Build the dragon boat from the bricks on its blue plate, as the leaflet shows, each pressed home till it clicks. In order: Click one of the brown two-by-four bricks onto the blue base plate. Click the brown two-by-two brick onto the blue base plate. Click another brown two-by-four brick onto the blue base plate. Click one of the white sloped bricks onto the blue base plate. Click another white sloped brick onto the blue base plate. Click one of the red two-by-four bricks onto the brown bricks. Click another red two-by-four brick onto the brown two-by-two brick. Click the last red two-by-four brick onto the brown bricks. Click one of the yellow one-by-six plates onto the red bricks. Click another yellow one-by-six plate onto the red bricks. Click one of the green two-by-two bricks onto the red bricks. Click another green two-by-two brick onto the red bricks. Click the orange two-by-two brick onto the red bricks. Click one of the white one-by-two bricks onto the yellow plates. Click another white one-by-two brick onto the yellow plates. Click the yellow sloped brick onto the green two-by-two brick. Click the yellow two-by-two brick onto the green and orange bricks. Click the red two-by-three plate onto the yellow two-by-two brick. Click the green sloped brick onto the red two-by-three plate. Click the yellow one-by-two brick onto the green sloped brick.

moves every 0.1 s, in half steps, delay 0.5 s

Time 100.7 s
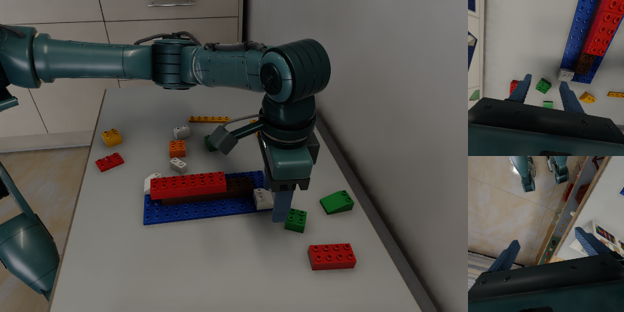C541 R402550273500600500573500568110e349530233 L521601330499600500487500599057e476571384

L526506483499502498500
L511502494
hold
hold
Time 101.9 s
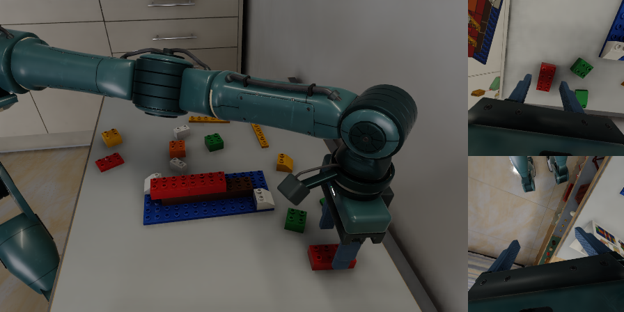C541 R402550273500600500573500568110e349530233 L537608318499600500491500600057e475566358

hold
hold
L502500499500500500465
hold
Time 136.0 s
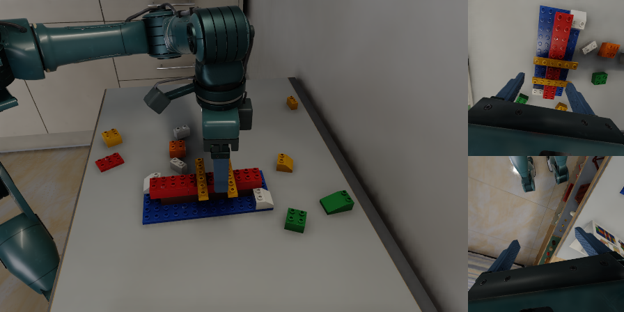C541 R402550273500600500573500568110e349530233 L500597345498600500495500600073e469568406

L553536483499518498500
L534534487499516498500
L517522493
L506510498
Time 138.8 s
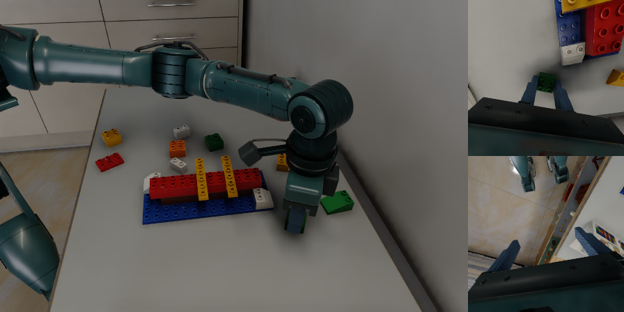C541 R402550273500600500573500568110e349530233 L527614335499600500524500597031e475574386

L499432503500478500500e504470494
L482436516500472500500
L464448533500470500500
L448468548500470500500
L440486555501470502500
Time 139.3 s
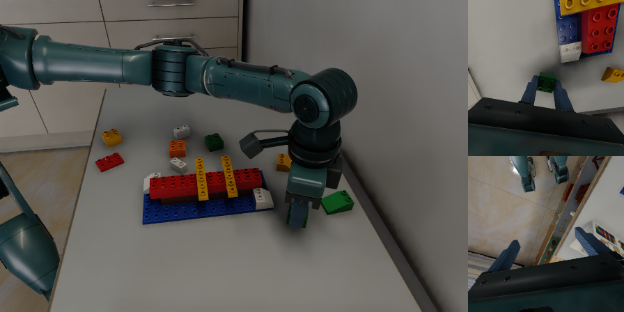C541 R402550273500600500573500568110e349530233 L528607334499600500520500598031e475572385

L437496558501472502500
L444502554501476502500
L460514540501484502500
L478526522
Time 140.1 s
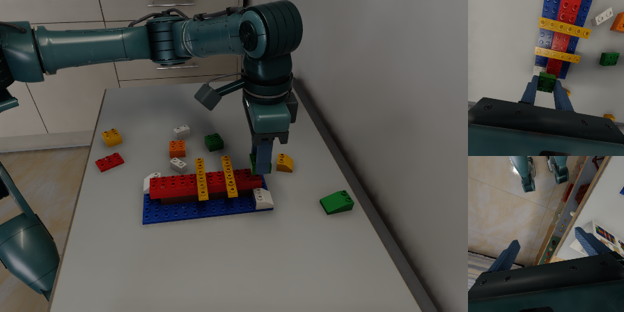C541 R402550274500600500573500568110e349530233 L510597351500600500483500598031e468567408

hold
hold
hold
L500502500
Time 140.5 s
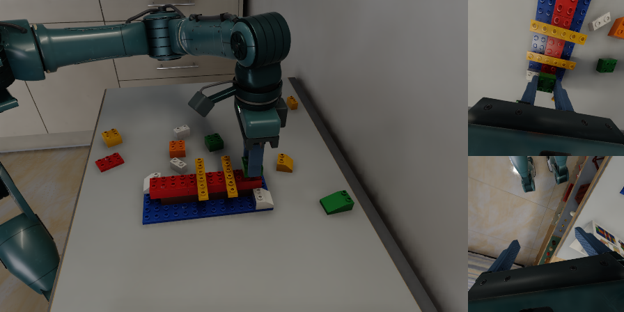C541 R402550273500600500573500568110e349530233 L509600352499600500482500598031e467567410

L500506500
L500506500
L501506502
L500506500
L500508500
hold
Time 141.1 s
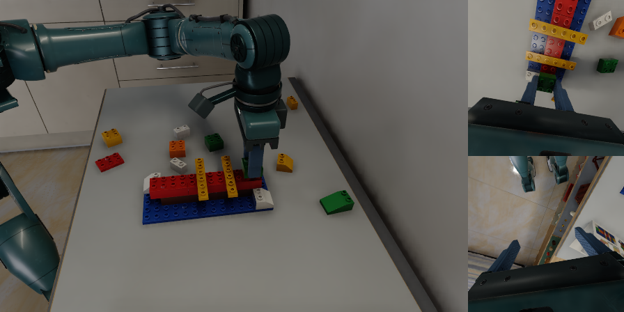C541 R402550273500600500573500568110e349530233 L509601352499600500482500598031e467567411

hold
hold
L500510500
L500514500
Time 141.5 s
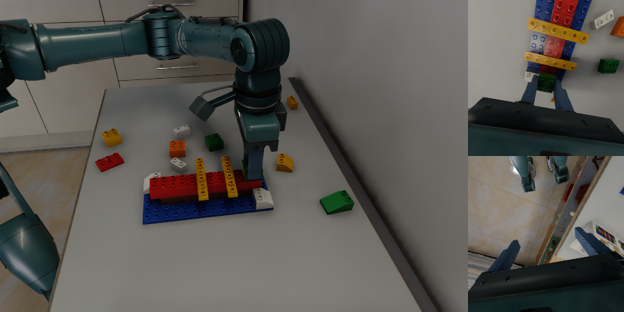C541 R402550273500600500573500568110e349530233 L509602353499600500482500598031e467567411

L500516500
L500518500
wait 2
L500508500
L500502500
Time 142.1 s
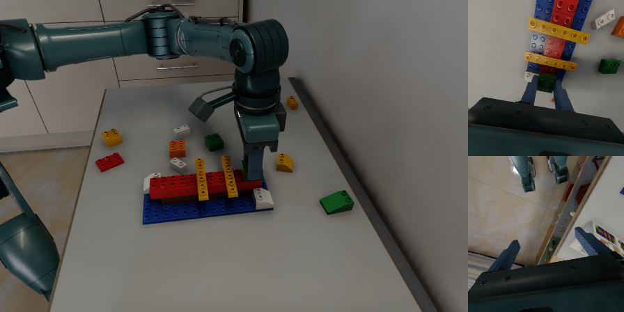C541 R402550273500600500573500568110e349530233 L509603353500600500482500598031e467567412

L500498500
L500492500
hold
hold
hold
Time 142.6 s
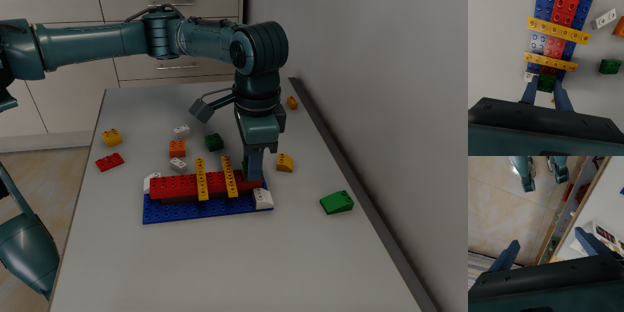C541 R402550273500600500573500568110e349530233 L509603353500600500482500598031e467567411

L499502498
L499506498500500500521
L500506500
hold
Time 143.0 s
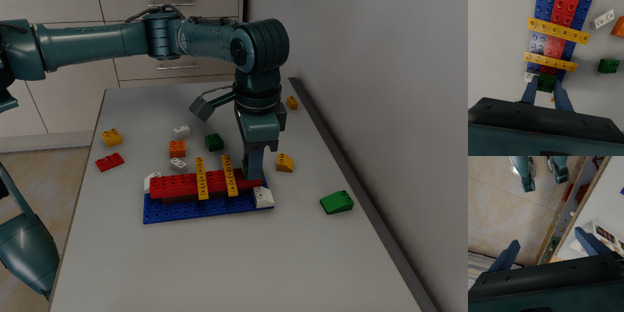C541 R402550273500600500573500568110e349530233 L509602353499600500482500598031e467567411

hold
L500498500
L500486500
L500470500
L500458500
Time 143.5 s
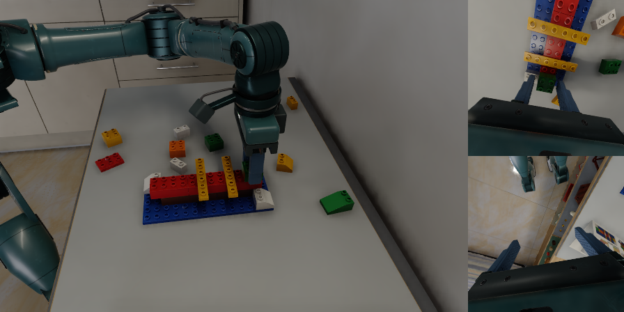C541 R402550273500600500573500568110e349530233 L509603353499600500482500598052e467567411

L502454499
L502470499
L500488500
hold
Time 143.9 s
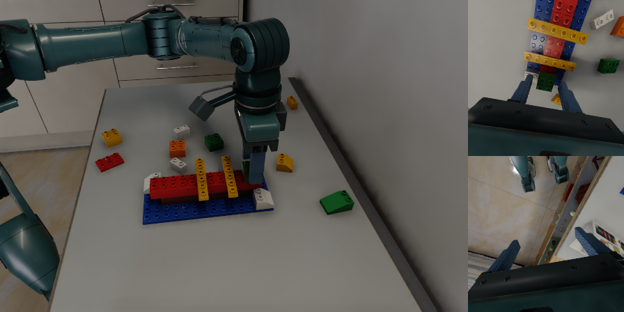C541 R402550273500600500573500568110e349530233 L509600353500600500482500598052e467567411

hold
L491502518500496500505
L479504538500490500500
L467502561500486500500
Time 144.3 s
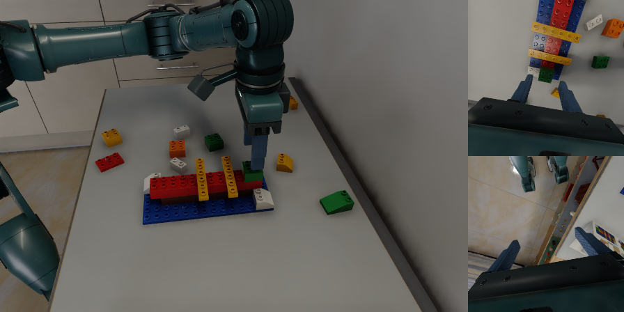C541 R402550273500600500573500568110e349530233 L509594353500600500482500598052e468567409

L459502574500486500500
L451504583500484500500
L447512584501482502500
L452526579499484503500e419450568
L460538570498484501500
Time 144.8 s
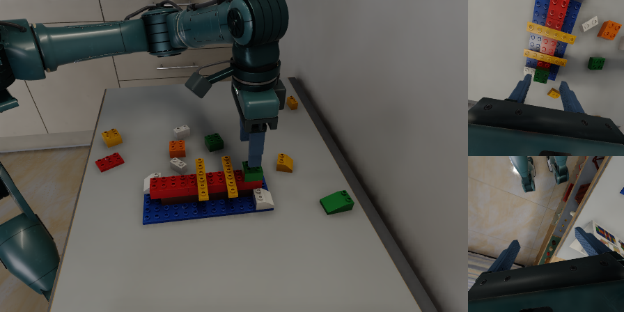C541 R402550273500600500573500568110e349530233 L506594358500600500478500597057e464564417

L471544554500486500500
L481542538501488502500
L493526517
L497508505500498500500
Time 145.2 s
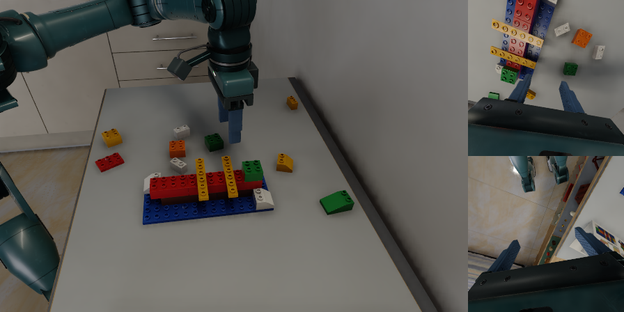C541 R402550273500600500573500568110e349529233 L497596375500600501466499594057e448553433

hold
hold
L501506502
L501514502
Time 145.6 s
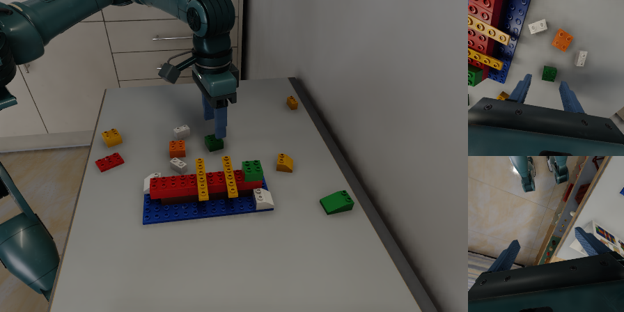C541 R402550273500600500573500568110e349529233 L491605385499600500457500591057e439549439

L501524502
L501528502500498500500
L501528502
L501526502
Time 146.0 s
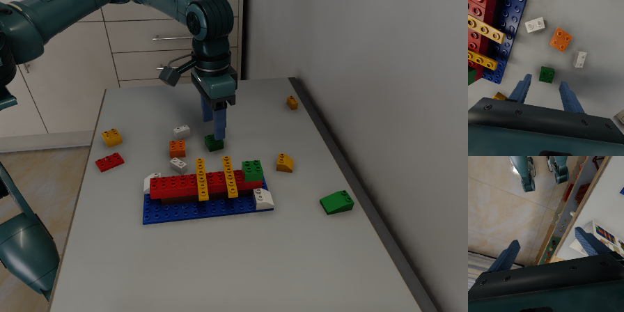C541 R402550273500600500573500568110e349529233 L491605385499600500457500590057e439548439

L500522500
L499518498
L500510500
hold
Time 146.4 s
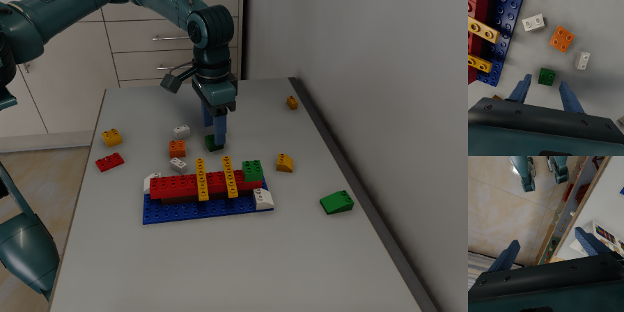C541 R402550273500600500573500568110e349529233 L491610385499600500457500590057e439548439

hold
L500500500500500500465
hold
hold
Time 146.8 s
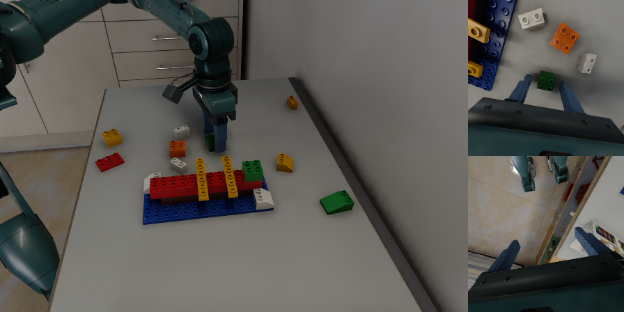C541 R402550273500600500573500568110e349529233 L491614385499600500457500590057e439548438

hold
hold
hold
hold
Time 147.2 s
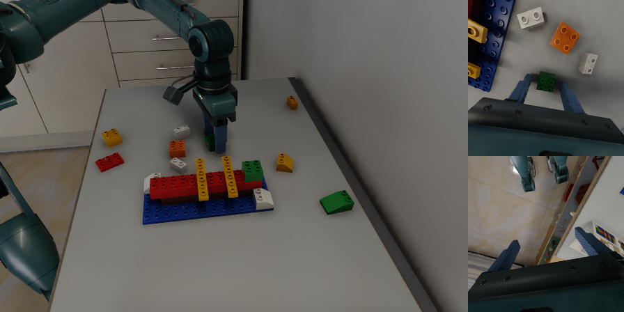C541 R402550273500600500573500568110e349529233 L491614386499600500457500590053e439548438

hold
L500486500
L500470500
L500452500500504500500
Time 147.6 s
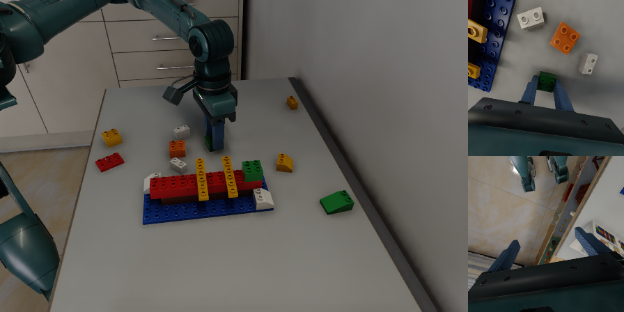C541 R402550273500600500573500568110e349529233 L491614386499600500457500590031e439548438

L499442498500506500500
L495436491500508500500
L489436480500512500500
L476456457500514500500e520516489
L464478436501512502500
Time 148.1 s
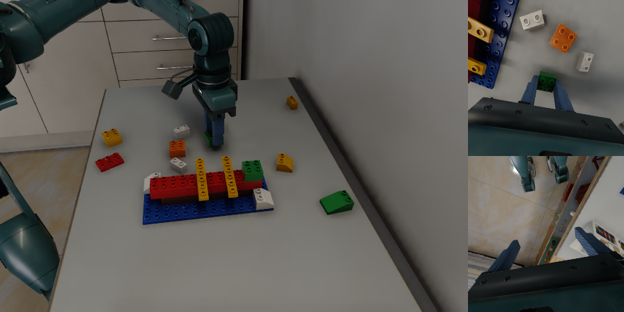C541 R402550273500600500573500568110e349529233 L491609386499600500458500591031e439548439

L460492423501512502500
L460496421500512500500
L458498423500514500500
L457498426500512500500
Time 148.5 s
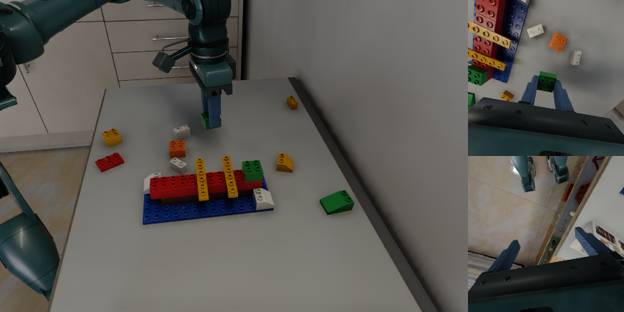C541 R402550273500600500573500568110e349529233 L489597381500600500465500594031e440549438

L461500431498512501500
L466500433498510501500
L468502439501508502500
L472508446500506500500
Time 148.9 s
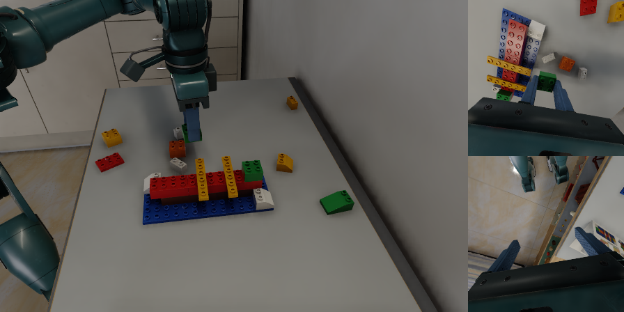C541 R402550273500600500573500568110e349530233 L480595365500600501473499596031e449554432

L482518464500504500500
L490526482
L496524493
L499514498
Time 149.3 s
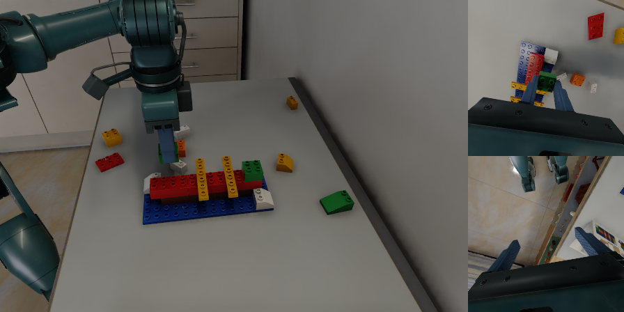C541 R402550273500600500573500568110e349530233 L472595351499600501480499598031e460561422

L502508499
hold
hold
hold
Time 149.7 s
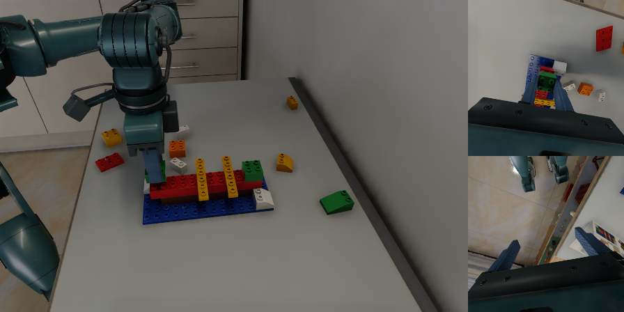C541 R402550273500600500573500568110e349530233 L469600346499600501482499598031e463564418

L501504502
L503506501
L503508501
L500508500
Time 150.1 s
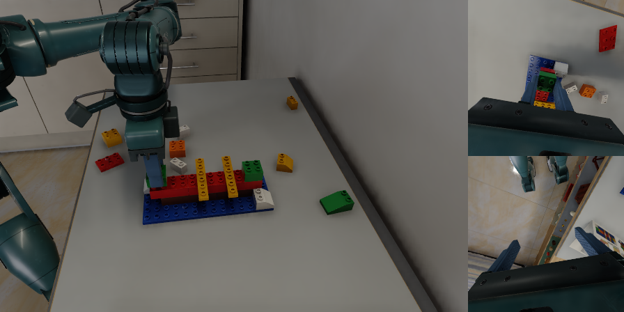C541 R402550273500600500573500568110e349530233 L470601346499600500482499598031e462564418

L500508500
L500508500
L500508500
hold
hold
